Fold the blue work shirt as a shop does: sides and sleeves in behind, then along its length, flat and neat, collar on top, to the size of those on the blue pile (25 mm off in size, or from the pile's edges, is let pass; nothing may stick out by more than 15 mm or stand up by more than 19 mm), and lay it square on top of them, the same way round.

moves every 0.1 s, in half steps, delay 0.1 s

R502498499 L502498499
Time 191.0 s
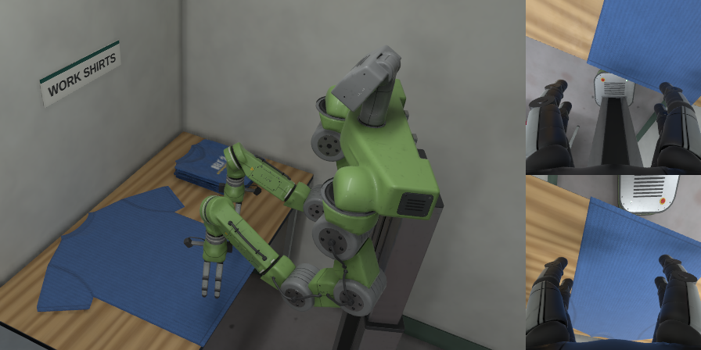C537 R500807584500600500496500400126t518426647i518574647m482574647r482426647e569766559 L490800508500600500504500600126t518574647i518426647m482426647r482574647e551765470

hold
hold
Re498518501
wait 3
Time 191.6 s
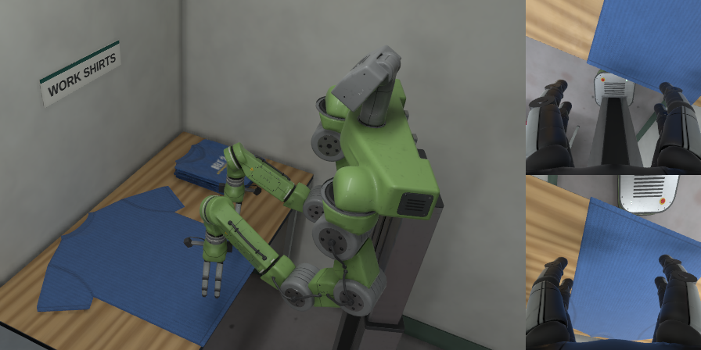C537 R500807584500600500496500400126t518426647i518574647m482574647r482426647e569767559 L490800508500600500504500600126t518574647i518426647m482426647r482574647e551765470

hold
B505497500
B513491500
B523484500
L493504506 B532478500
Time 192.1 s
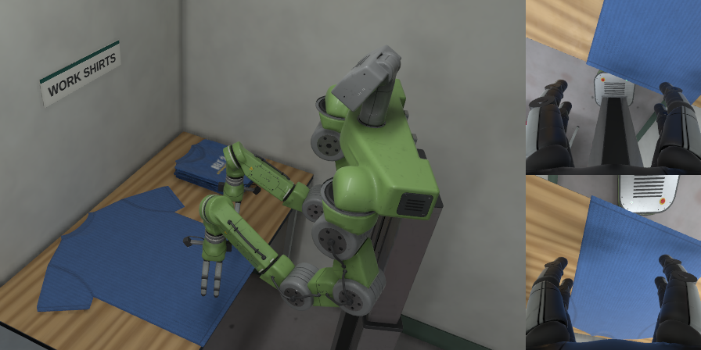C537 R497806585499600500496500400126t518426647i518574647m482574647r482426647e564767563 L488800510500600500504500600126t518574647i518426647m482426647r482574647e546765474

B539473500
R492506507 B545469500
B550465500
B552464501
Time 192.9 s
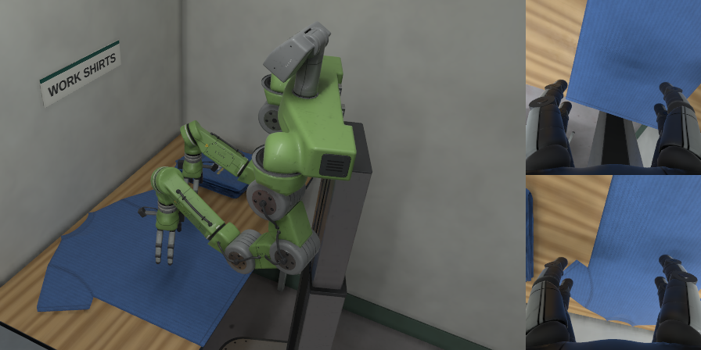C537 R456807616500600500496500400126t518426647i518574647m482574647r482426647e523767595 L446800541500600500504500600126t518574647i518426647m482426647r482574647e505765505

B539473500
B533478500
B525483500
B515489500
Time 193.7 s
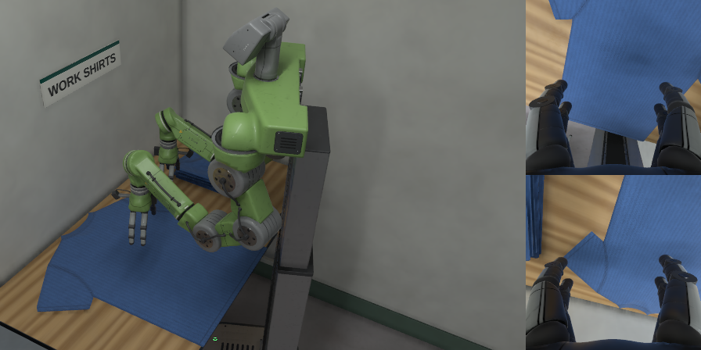C537 R438807630500600500496500400126t518426647i518574647m482574647r482426647e508767606 L428800555500600500504500600126t518574647i518426647m482426647r482574647e489765516

hold
hold
hold
hold
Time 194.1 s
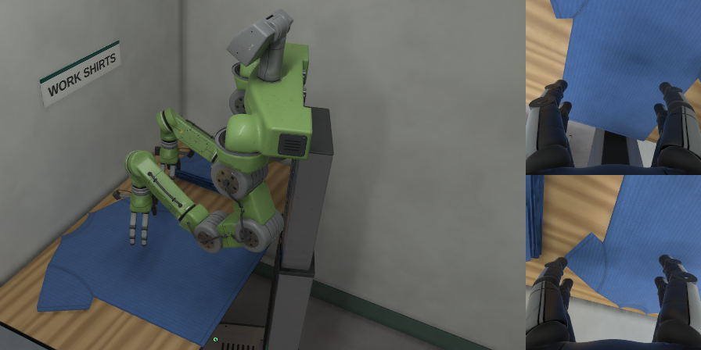C537 R437807630500600500496500400126t518426647i518574647m482574647r482426647e507767607 L428800555500600500504500600126t518574647i518426647m482426647r482574647e489765517

hold
hold
R500500506500502500500t500505500i500495500m500495500r500505500 L519508494500502500500t500494500i500506500m500506500r500494500
R496506516500504500500t500511500i500489500m500489500r500511500 L531520493500504500500t500489500i500511500m500511500r500489500e528508483
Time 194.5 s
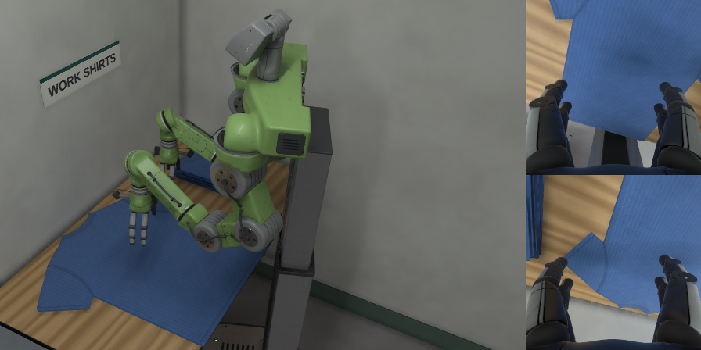C537 R438807631500600500496500400126t518426647i518574647m482574647r482426647e507767607 L429800555500600500504500600126t518574647i518426647m482426647r482574647e490765516

R494508523500504500500t500512500i500489500m500489500r500511500 L542526494500504500500t500488500i500512500m500512500r500488500e539506478
R493508525500504500500t500510499i500489499m500489499r500511499 L550528493500504500500t500491500i500511500m500511500r500489500e544506474
R494510527500506500500t500507500i500489500m500489500r500511500 L557534493500506500500t500493500i500511500m500511500r500489500e547506469
R494512529502508501500t500505500i500489500m500489500r500511500 L563536496500506500500t500495500i500511500m500511500r500489500
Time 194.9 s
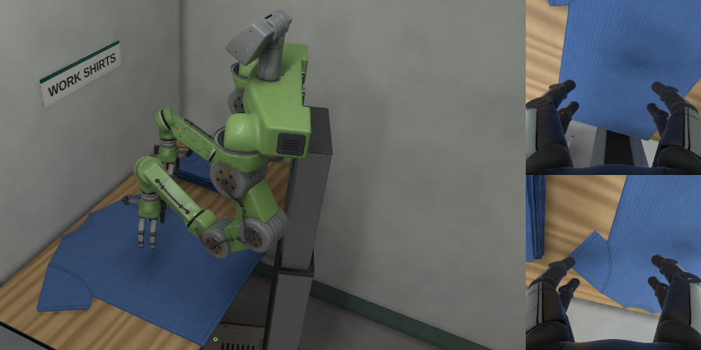C537 R436809636501600499492499400104t518440647i518560647m482560647r482440647e503768608 L438807554500600500508500600104t518560647i518440647m482440647r482560647e500767510

R495516531502508501500t500505500i500488500m500488500r500512500 L568538498500506500500t500495500i500511500m500511500r500489500
R493518533501508502500t500506500i500489500m500489500r500511500 L573542501500508500500t500494500i500511500m500511500r500489500
R490520536501508502500t500507500i500489500m500489500r500511500 L576544504502508499500t500493500i500511500m500511500r500489500
R489522534502508499500t500508500i500488500m500488500r500512500 L578544508502508499500t500492500i500511500m500511500r500489500
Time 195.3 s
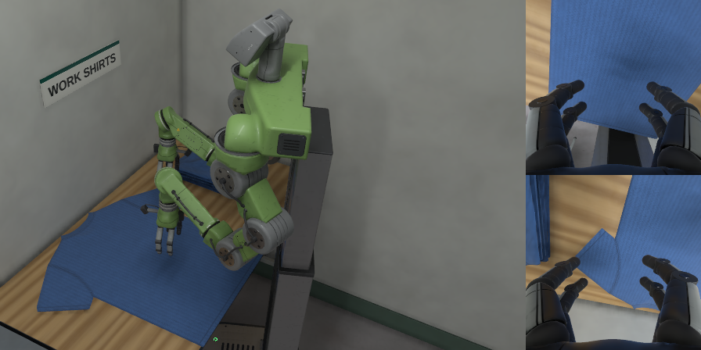C537 R434813643500600499486499401084t518447647i518546647m482546647r482454647e500770610 L453816554500600500513501599084t518553647i518453647m482453647r482547647e510771501

R489524534502510499500t500509500i500488500m500488500r500512500 L579542512500510500500t500491500i500512500m500512500r500488500
R489526534501510502500t500509500i500490500m500490500r500510500 L580542518499510498500t500491500i500512500m500512500r500488500
R489528533501510502500t500509500i500495500m500495500r500505500 L578542523501510498500t500491500i500511500m500511500r500489500
R489528533502510501500t500510500i500496500m500496500r500504500 L576540525502510499500t500491500i500505500m500505500r500495500
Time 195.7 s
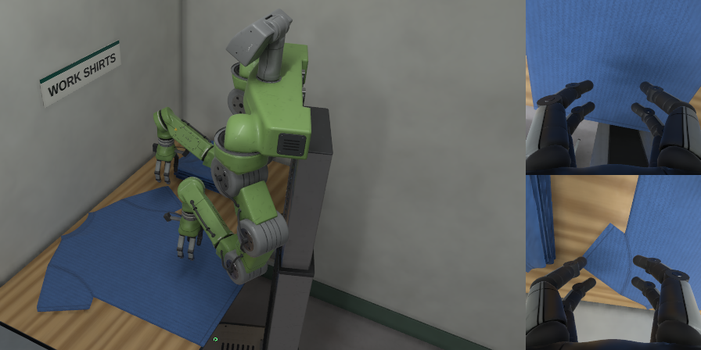C537 R431819651500600499479499402061t518457647i518534647m482534647r482466647e495773614 L471825557499600499520501598060t518543647i518467647m482467647r482533647e512774493

R490530530502510499500t500501500 L574536530502508499500t500488500i500504500m500504500r500496500
R489532526500510500500t500508499i500485497m500485497r500515497 L569534536502508499500t500499499i500503499m500503499r500497499
R489532524501510502500t500502500i500499500m500499500r500501500 L567532541501508498500t500492498i500515496m500515496r500485496
R490530522501510502500t500505500 L566530547501508498500t500497500i500501500m500501500r500499500
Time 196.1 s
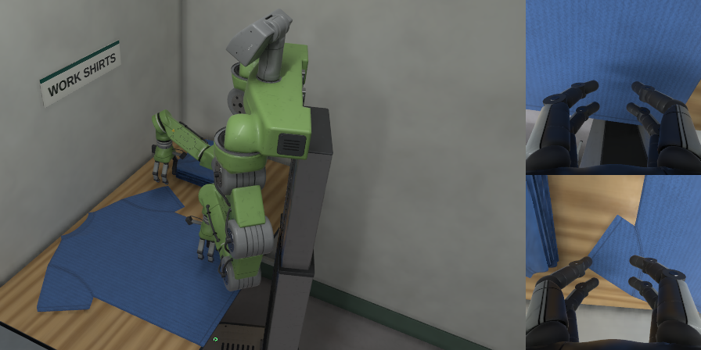C537 R428826658500600499471500404045t518465646i518526646m482526646r482474646e492775617 L486834564499600499527501596046t518534647i518472646m482472646r482528646e507777491

R491530519501510502500t500502500 L566528551501508498500
R491532517502508501500 L565524556502508499500t500499500i500497501m500497501r500503501
R492532515502506501500 L561522557502506499500t500498500i500496500m500496500r500504500
R493530512t500501500 L557520558501506498500i500498500m500498500r500502500
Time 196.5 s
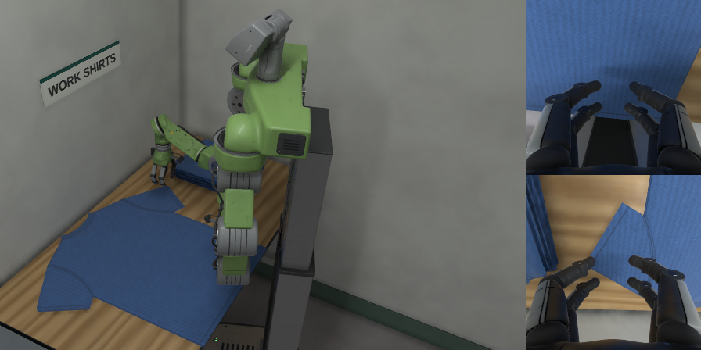C537 R426834662500600500465500406046t518468646i518530647m482530647r482470647e489776619 L500840575499600500533501594039t518529646i518474646m482474646r482526646e503780500

R493528512501502502500 L551516558501506498500
R495528510500504500500 L546512555
R495526506 L541510552502504499500
R495524504501502502500 L535510548501506498500
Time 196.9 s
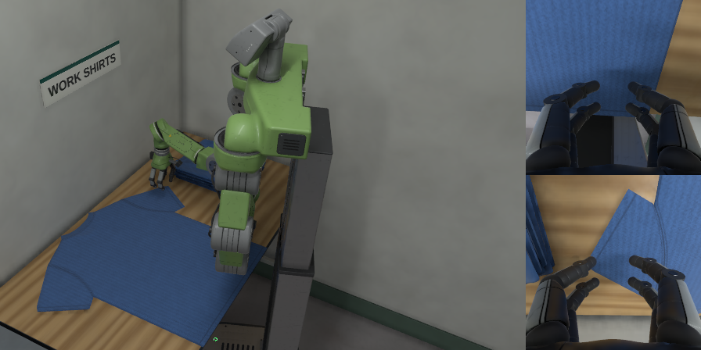C537 R424840665500600500463500407046t518469646i518530647m482530647r482470647e487777621 L511844588499600500536501593039t518528646i518473646m482473646r482527646e504781513

R497520503501502502500 L529506541
R499516502 L524504532502502499500
L515502516
hold
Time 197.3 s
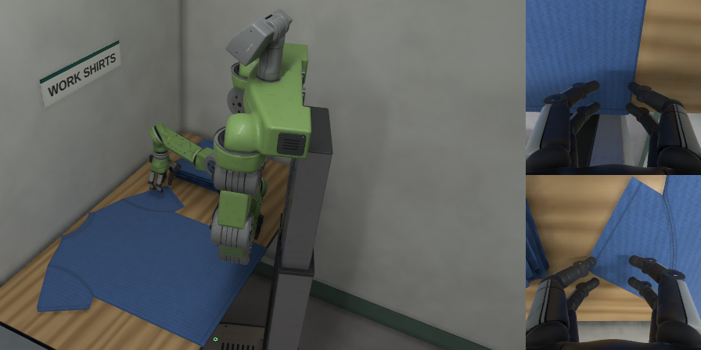C537 R423845666500600500462500408046t518469646i518530647m482530647r482470647e486777621 L517845596500600500539500592039t518528646i518473646m482473646r482527646e505781520

hold
R501498498500502500500
hold
hold
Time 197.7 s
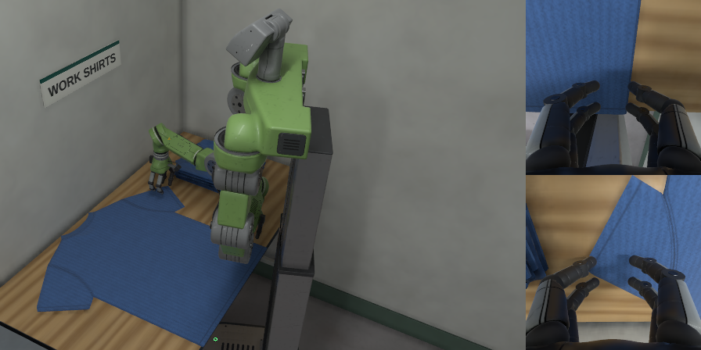C537 R423845666500600500461500408046t518469646i518530647m482530647r482470647e486777621 L517845596500600500539500592039t518528646i518473646m482473646r482527646e505781520

hold
hold
R501496498
hold
hold
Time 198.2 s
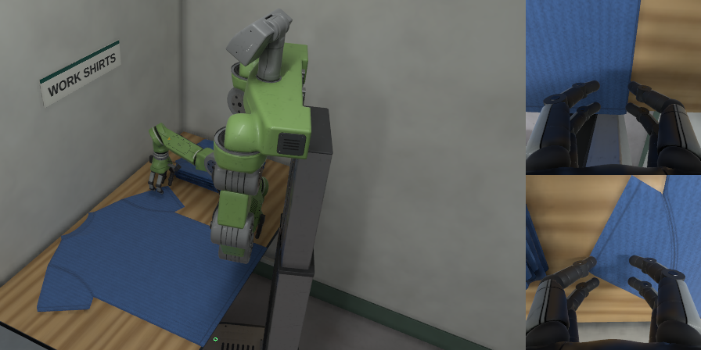C537 R423845666500600500461500408046t518469646i518530647m482530647r482470647e486777621 L517845596500600500539500592039t518528646i518473646m482473646r482527646e505781520

hold
R501502498 L501504498
R500508500 L501508498
R498512501 L499512496
R500516500 L498516494
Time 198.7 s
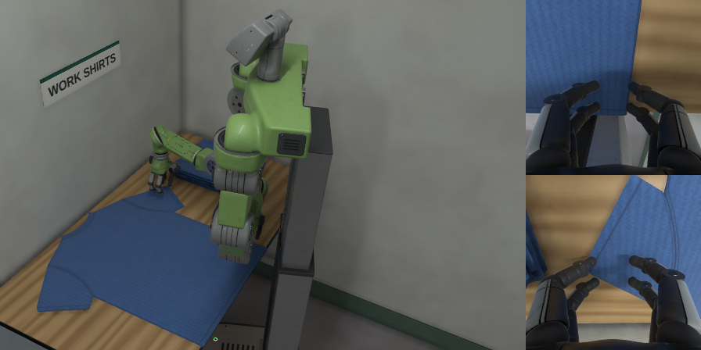C537 R423847666500600500461500408046t518469646i518530647m482530647r482470647e485778622 L517847596500600500539500592039t518528646i518473646m482473646r482527646e505781520

R500518500 L499516496
R498514501502498501500 L499516496500502500500
R500512500 L499514496
R502510499500500500500 L501510496
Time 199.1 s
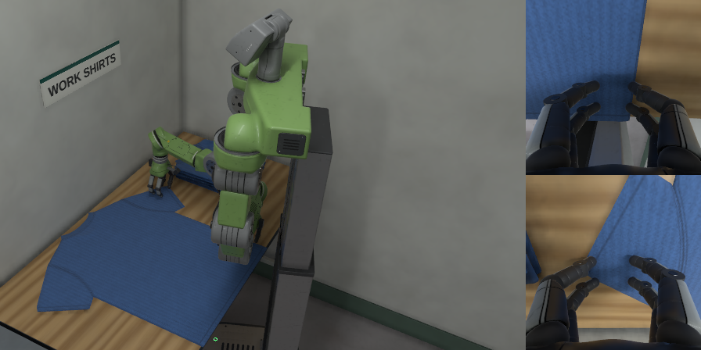C537 R422851667500600500462500408046t518469646i518530647m482530647r482470647e485778622 L517851596500600500539500592039t518528646i518473646m482473646r482527646e505782520

R500504500
hold
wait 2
L502500499
R501500498 L502502499
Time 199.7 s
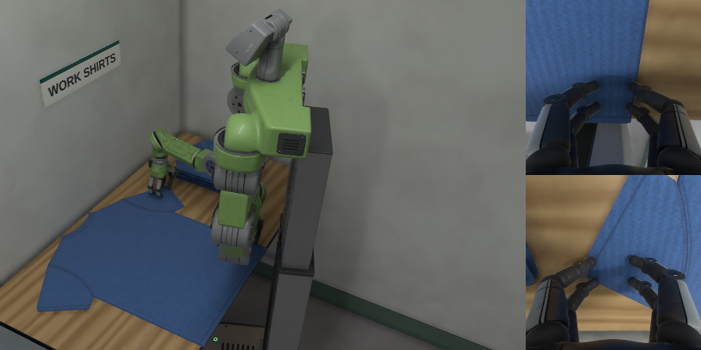C537 R422851667500600500461500408046t518469646i518530647m482530647r482470647e485778622 L517851595500600500539500592039t518528646i518473646m482473646r482527646e505782519

R501502498
L499502498
R502500499 L499502498
R502500499 L501502498
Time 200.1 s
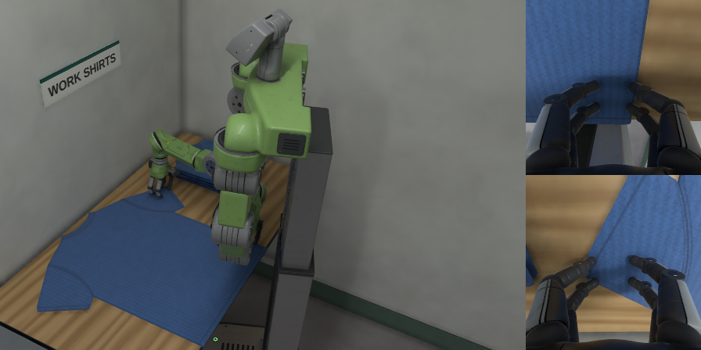C537 R422852667500600500461500408046t518469646i518530647m482530647r482470647e485778622 L516852596500600500539500592039t518528646i518473646m482473646r482527646e505782519

R501502498
R501502498 L502502499
R501502498 L502504499
Ri500501500m500501500
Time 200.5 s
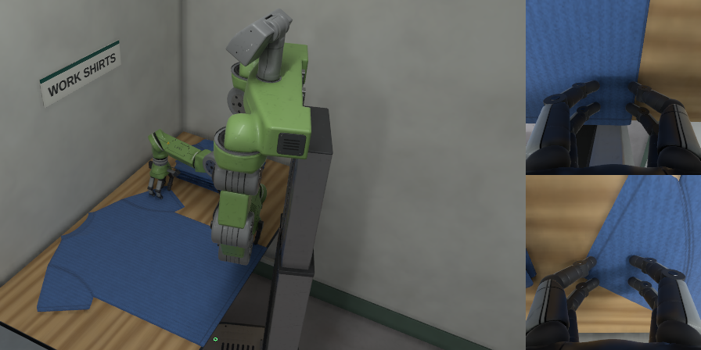C537 R422852667500600500461500408046t518469646i518530647m482530647r482469647e485778622 L516852596500600500539500592039t518528646i518472646m482472646r482527646e505782520

R502502499 L501502498
Rr500499500
Ri500501500 L501502498
R501502498m500501500
Ri500501500
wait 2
R500502494t500505500i500496500m500496500r500505500 L500502494t500495500i500504500m500504500r500495500
R498502488m500495500 L497504489
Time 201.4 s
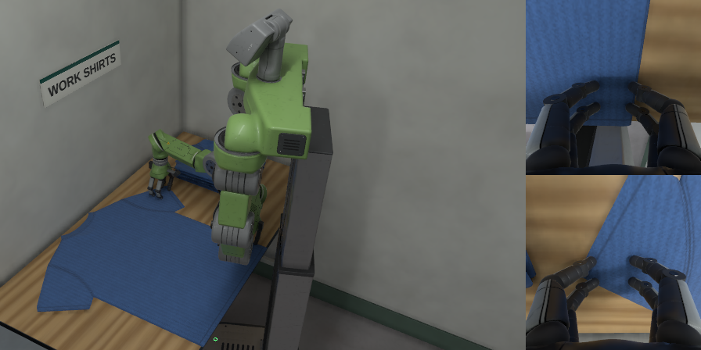C537 R422853667500600500461500408046t518469646i518531646m482531646r482469647e484778622 L516853596500600500539500592039t518528646i518472646m482472646r482527646e505782520

R498504486i500496500 L497504489i500504500m500504500
Rt500504500i500496500m500496500r500505500 Lt500499500i500500501m500500501r500499500
R501504496t500511497i500485496m500485496r500516495 Lt500489496i500516495m500516495r500484494
Rt500522492i500470488m500470488r500532487 Lt500478491i500530487m500530487r500470486
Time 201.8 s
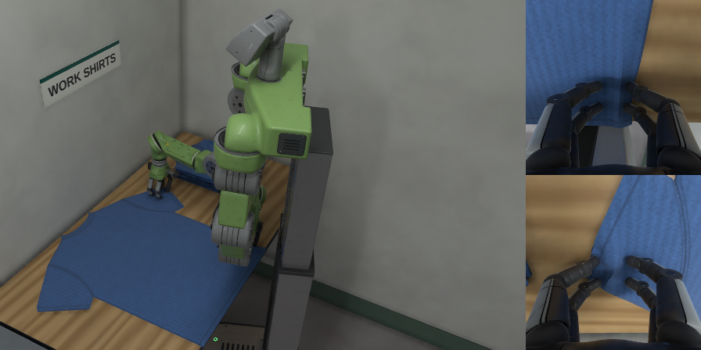C537 R421853665500600500462500408034t518475646i518525646m482524646r482475647e484778622 L516853594500600500539500592030t518523646i518477646m482477646r482523646e505782518

Rt500526489i500465483m500465483r500536482 Lt500476490i500534484m500533484r500466484
Rt500515495i500480492m500480492r500520492 L501500498t500487495i500519492m500519492r500482493
Rt500505500i500494500m500491498r500508499 Lt500495500i500507499m500509498r500491499
Rt500503501i500496501m500493500r500506500 Lt500496500i500505500m500507499r500494500
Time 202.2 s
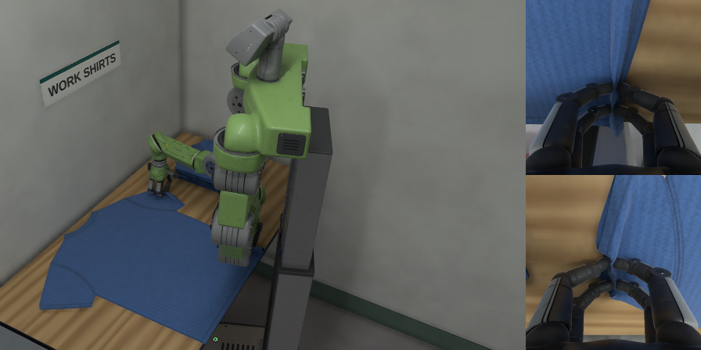C537 R421853665500600500462500408000t518490642i518506640m482508641r482492641e484778622 L516853594500600500539500592001t518510642i518493641m482491642r482508641e505782518

R500498494t500511496i500486494m500483493r500516493 L500500494t500487495i500517492m500519491r500482492
R496502487 L497502489t500483492i500521488m500523487r500478488
R496504487t500509497i500490496m500487494r500513495 L497504489t500486494i500518491m500520490r500481491
R500504492t500505499i500495499m500492497r500508498 Lt500489496i500514494m500516493r500485494
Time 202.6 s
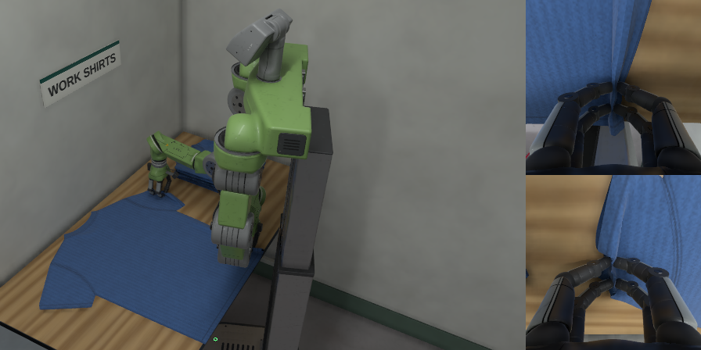C537 R421853664500600500461500408000t518490644i518506642m482508643r482492643e484778621 L515853593500600500539500592000t518509644i518493642m482491643r482507643e504782517

Rt500502500i500498501m500496499r500504500 L499504496t500492497i500510496m500512495r500489496
Rt500501500i500500501m500498500r500502500 Lt500494498i500508497m500510497r500491497
Rt500500501i500502502m500499501r500500501 Lt500496499i500505499m500506498r500495499
Rt500499501i500503502m500500501r500499501 Lt500498500i500502500m500503499r500498500
Rt500498502i500504502m500502501r500497502 Lt500500501i500499501m500501500r500500501
Rt500499501i500502501m500501501r500498501 Lt500499500i500500501
Ri500502501m500502501 Lt500500501i500499501m500500501r500501501
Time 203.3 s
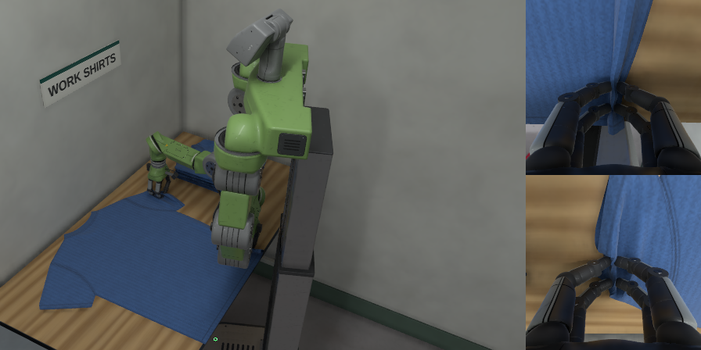C537 R421853663500600501461501408004t518490645i518509645m482509645r482491645e484778621 L515853593500600501539500592002t518510646i518491645m482491645r482509645e504782517

Rt500499501i500502501r500498501 Li500499501r500501501
Rt500498501m500502501 Lt500501500i500498501m500499501
Ri500503501 Lt500501500r500501501
Rt500499501i500502501 Li500499501r500500501
Rt500507498i500490496m500490496r500510496 Lt500492497i500511496m500511496r500489496
Rt500517492i500476487m500476487r500524487 Lt500482491i500524487m500525487r500475486
Rt500526484i500464475m500464475r500536475 Lt500473483i500536475m500536475r500463474
Rt500526484i500464475m500463474r500537474 Lt500473483i500536475m500536475
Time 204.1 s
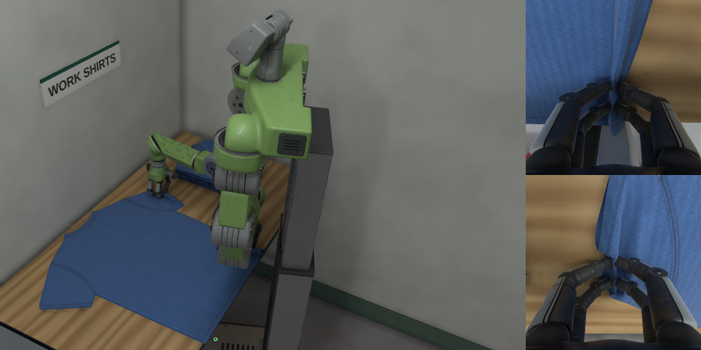C537 R421853663500600501461500408000t518492644i518508644m482508644r482492644e484778621 L515853593500600500539500592000t518509645i518492644m482492644r482508644e504782517

Lm500536475
Rm500464475r500536475
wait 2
R501496496 L501504496
R500488494 L501500496
R498478492 L499498496
R499472490 L499494496
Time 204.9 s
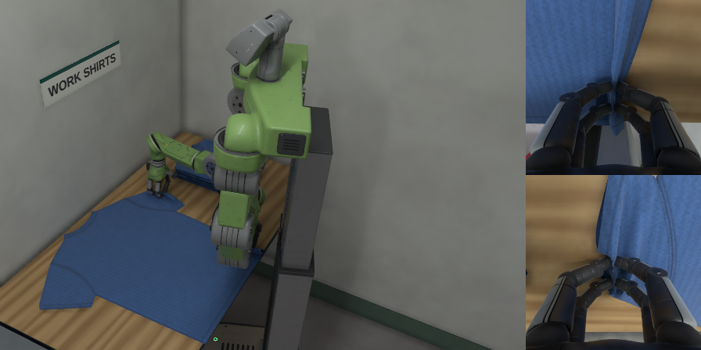C537 R420851663500600500461500408000t518492644i518507644m482508644r482492644e485778621 L515853592500600500539500592000t518509645i518492644m482492644r482508644e504782516

R498468488 L500492494
R496466487 L500490494
R495466485 L500488494
R494464481 L500488494
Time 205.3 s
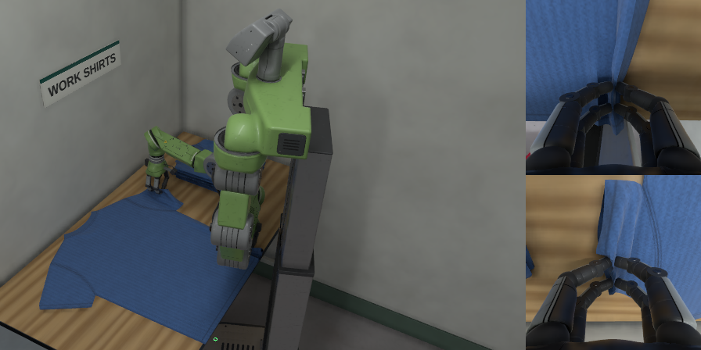C537 R419844660500600500461500408000t518492644i518507644m482508644r482492644e485778620 L515851591500600500539500592000t518509645i518492644m482492644r482508644e504782515

R493462475 L498490492
R489460472 L497488490
R488460468 L498488488
R487460462 L498488488
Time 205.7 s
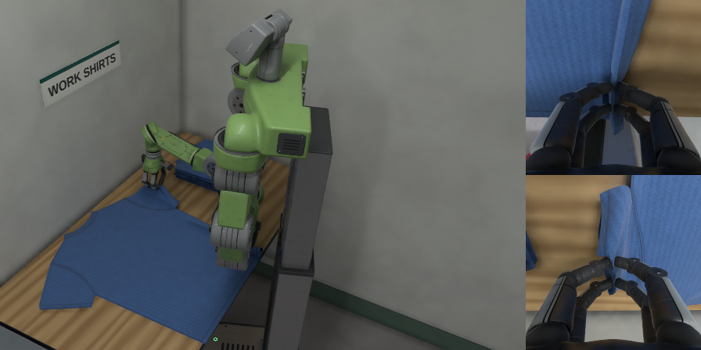C537 R417835654500600500461500408000t518492644i518507644m482508644r482492644e485776618 L514848590500600500539500592000t518509645i518492644m482492644r482508644e504782513

R485462458 L498490486
R482464455 L495490485
R481466449 L495490483
R479470446 L494490481
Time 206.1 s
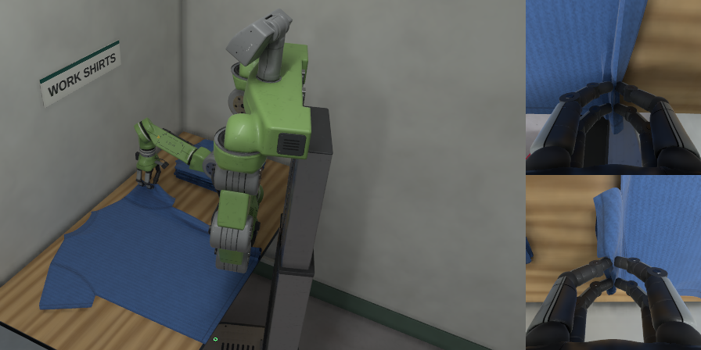C537 R413827645500600501461500408000t518492644i518507644m482508644r482492644e484775616 L513846587500600500539500592000t518509645i518492644m482492644r482508644e503782510

R478474442 L494492481
R478478440 L494492481498498501500
R475484439 L494494481
R475490437 L494496479
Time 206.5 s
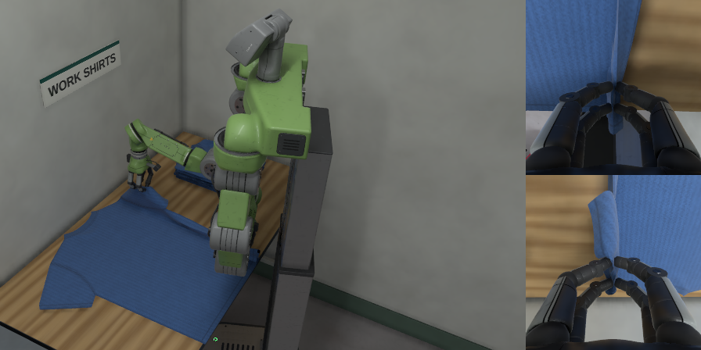C537 R407823632500600501461501408000t518492644i518507644m482508644r482492644e481773613 L511844583500600499539501592000t518509645i518492644m482492644r482508644e503781506

R475496437 L494498479
R475500437 L494500479
R477506436 L494500481
R477510438 L494502481
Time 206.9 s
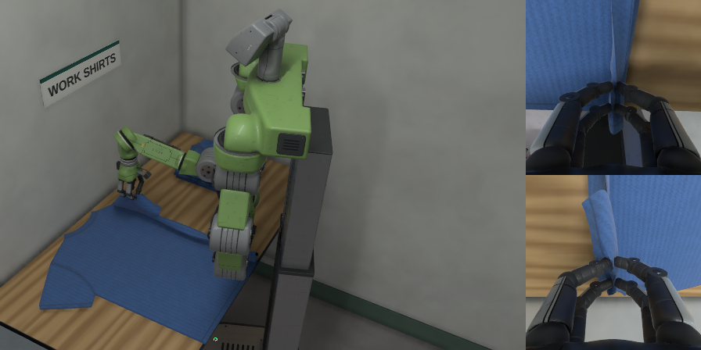C537 R401823618500600501461501408000t518492644i518507644m482508644r482492644e477773610 L509844578500600499539501592000t518509645i518492644m482492644r482508644e502781502

R478516442 L494504481
R479520446 L495504483
R481524451 L495506485
R484526455 L495506485
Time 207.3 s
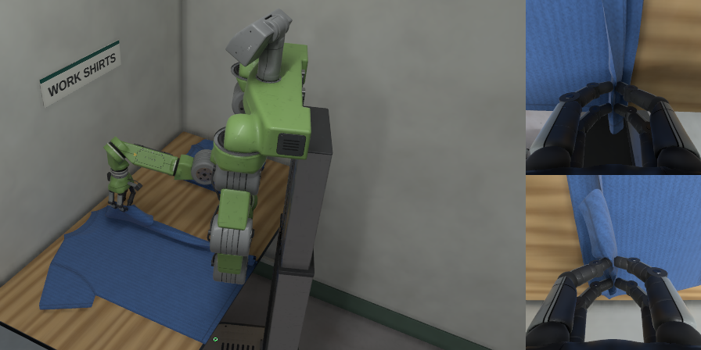C537 R396828606501600501461501408000t518492644i518507644m482508644r482492644e473773606 L508845575500600499539501592000t518509645i518492644m482492644r482508644e502781498

R485528458 L498506486
R487532462 L498508488
R490534467 L499508490
R491532471 L498508492
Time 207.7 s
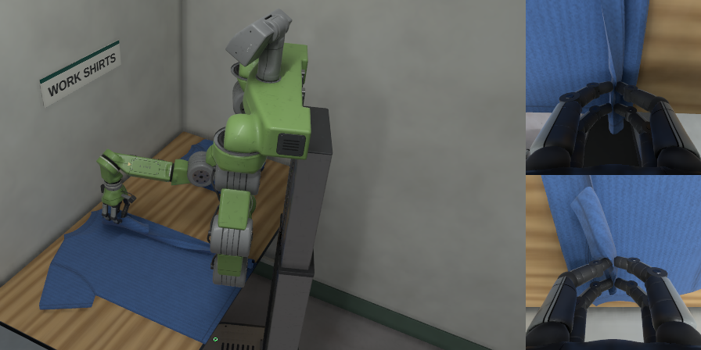C537 R393835597501600501461501408000t518492644i518507644m482508644r482492644e470774603 L507847572500600499539501592000t518509645i518492644m482492644r482508644e502780496

R491532476 L498508492
R494532481 L500508492
R495528485 L500508494
R497526489 L501506496
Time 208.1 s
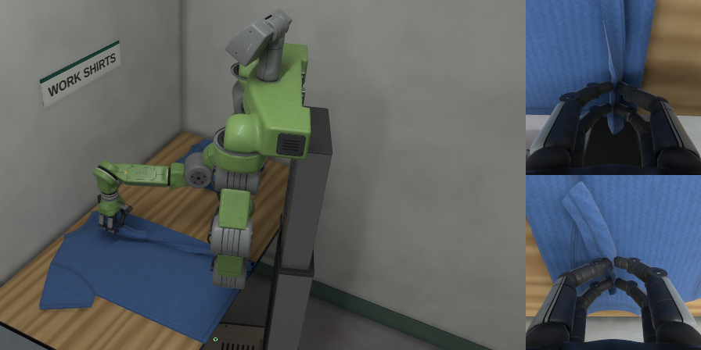C537 R391843593501600501461501408000t518492644i518507644m482508644r482492644e467774602 L506849571500600499539501592000t518509645i518492644m482492644r482508644e502781494

R499524490 L501506498
R500524492 L501506498
R498520494 L499506498
R499516496 L499504498
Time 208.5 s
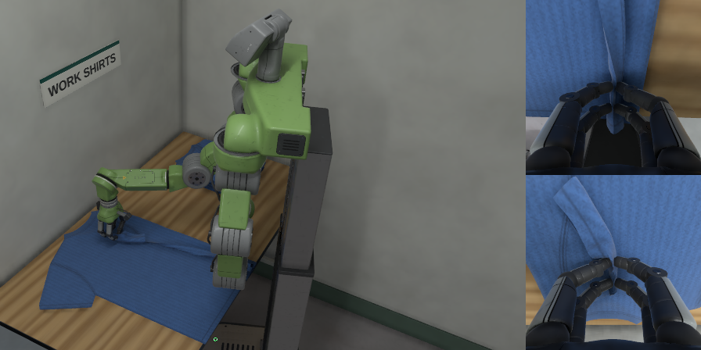C537 R390848591500600500461501408000t518492644i518507644m482508644r482492644e466774601 L506850570500600499539501592000t518509645i518492644m482492644r482508644e502781494

R501508498
hold
hold
hold
hold
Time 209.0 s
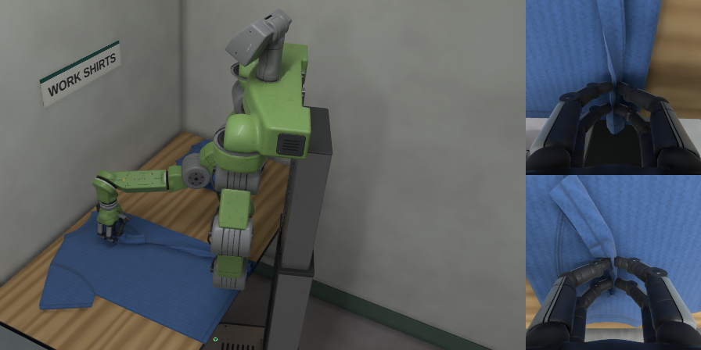C537 R390849591500600500461500408000t518492644i518507644m482508644r482492644e466774601 L506850570500600499539501592000t518509645i518492644m482492644r482508644e502781494

hold
R500502500t500522486i500468479m500467478r500533478 L502502499t500476486i500532479m500532479r500467478
R499506498t500510495i500483492m500483491r500517491 L501504498502500499500t500489494i500517491m500517491r500483491
R499506498500502500500t500495500i500503500m500503500r500497500 L501504496t500504500i500497500m500497500r500503500
R499504496t500490502i500511502m500511502r500489502 L500502494t500510502i500489502m500489502r500511502
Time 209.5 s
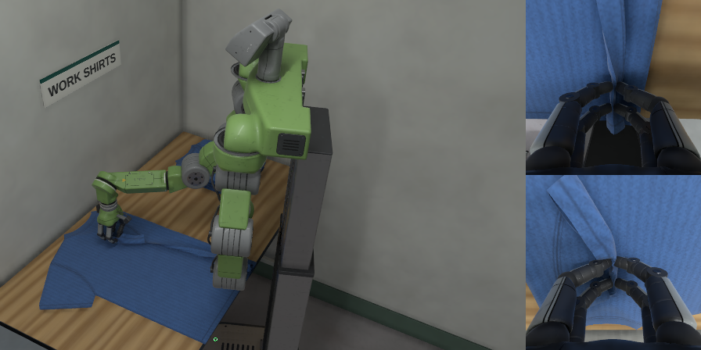C537 R390850590500600500461500408000t518491644i518507644m482508645r482492644e465774601 L505851570500600500539500592001t518509645i518492644m482492644r482508645e502781493

R498502492t500489502i500513502m500512502r500487502 L498502492t500511502i500487502m500488502r500512502
R496500487 L497502490t500510502i500488503m500489503r500511502
R495500485t500497501i500505501m500504501r500496501 L497500489t500503500i500495501m500496501r500504501
R495498483i500501501 L495498485t500499500i500500501
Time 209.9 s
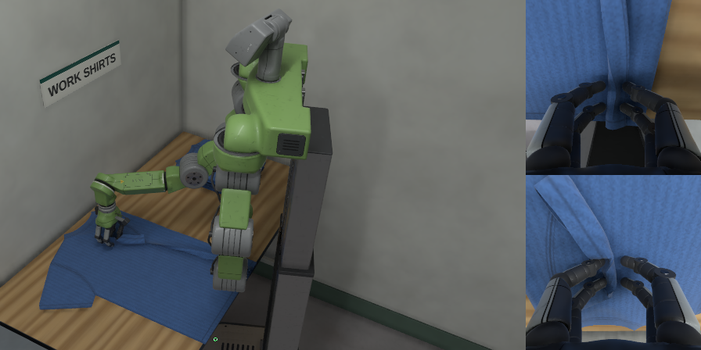C537 R389851588500600500461500408023t518480646i518519646m482519646r482480646e463773599 L505851567500600500539500592025t518521647i518479647m482480647r482520647e503780491

R494498481t500503499i500497499m500496499r500504499 L495500483i500502499m500502499r500499499
R494498481t500507498i500490497m500490497r500510497 L495500483t500495499i500508498m500508498r500493498
R494498479498500501500t500510496i500486495m500485495r500514495 L495500483t500492497i500513496m500513496r500487496
R494500479t500507498i500490497m500490497r500510497 L494500481i500511497r500489497
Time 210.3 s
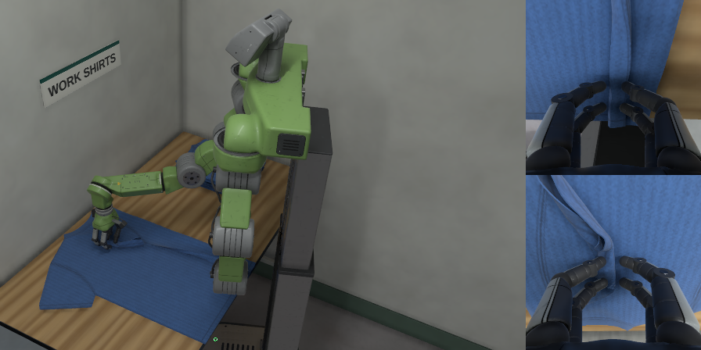C537 R387851583500600500461500408010t518486645i518512644m482511644r482488644e461771598 L503851564500600500539500592014t518516646i518486645m482486645r482514645e503779487

R492500480t500503500i500497500m500496500r500503500 L494500481t500496499i500505499m500505499r500495499
R492498480t500499502i500502502m500502502r500498502 L494500481t500500501i500499501m500500501r500500501
R494496479i500503502m500503502r500497502 L493500483m500497502r500503502
R494498479i500503502 L493500483i500497501
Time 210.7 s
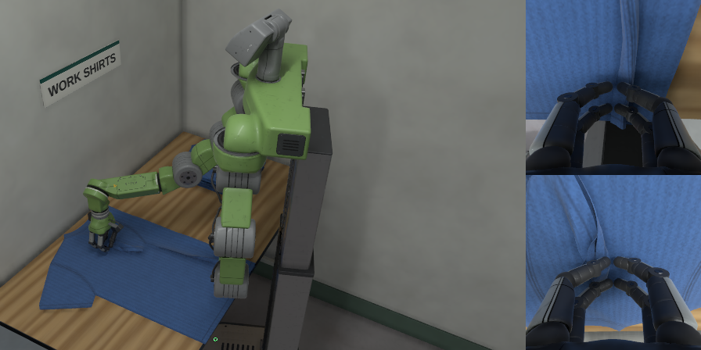C537 R385851579500600500461500408005t518488645i518509644m482509645r482491644e458769595 L501851560500600500539500592006t518513645i518490645m482491645r482510645e504778483

R492498481r500498501 L495500483i500498501
R494498481t500496501i500507502m500507502r500494502 L495498483t500504502i500493502m500493502r500506502
R494498481t500493501i500508502m500509502r500492502 L495498485t500506501i500493501m500492501r500507501
R495498483t500494501i500507501 L495500485i500494501m500493501
